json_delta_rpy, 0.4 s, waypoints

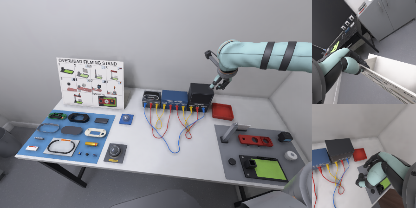R 457 -382 1091, 10 32 -94, 17 -94 -30, 11, tips 15 22 90, 15 56 92, 6 36 62. L -130 630 915, 0 -1 -100, 0 -100 1, 0, tips -1 -44 99, 16 -36 100, 5 -51 107. Base. Head -14 46. Camera 82 -20 1489, 66 -17 -73, -25 -97 1

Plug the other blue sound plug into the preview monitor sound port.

{"right": {"position": {"x": -0.2, "y": -0.1, "z": 0.5}, "rotation": {"roll": 0.0, "pitch": -0.1, "yaw": 0.0}, "grip": 0.15, "thumb": {"thumb_x": 0.1, "thumb_y": 0.1, "thumb_z": 0.0}, "index": {"index_x": 0.0, "index_y": -0.1, "index_z": 0.0}, "middle": {"middle_x": 0.0, "middle_y": 0.0, "middle_z": 0.1}}, "left": {"position": {"x": 0.1, "y": 0.1, "z": 0.9}, "rotation": {"roll": 0.2, "pitch": 0.3, "yaw": -0.5}, "thumb": {"thumb_x": 15.8, "thumb_y": -14.2, "thumb_z": -5.9}, "index": {"index_x": 0.7, "index_y": 1.4, "index_z": -0.4}, "middle": {"middle_x": -1.2, "middle_y": 11.0, "middle_z": -5.1}}, "base": {"forward": -10.7, "left": -28.3, "turn_left": -0.5}}
